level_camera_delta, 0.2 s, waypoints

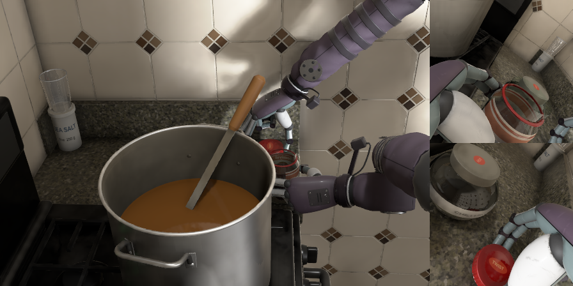R 94 732 1037, 1 100 0, -100 1 6, 57, tips 15 5 140, 24 76 141, 6 77 141, -9 33 64, -23 34 58. L 105 696 887, -39 35 86, 91 0 41, 63, tips 15 -3 140, 23 -80 141, 6 -82 140, -9 -36 58, -23 -36 52. Camera 1668, -3 57 82, 100 5 0

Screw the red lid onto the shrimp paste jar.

R500451500500500500484t500515499i499492499m500491498r500501497l500501497 L500500500500500500486t502460493i498522495m499522494r500500500l500500500
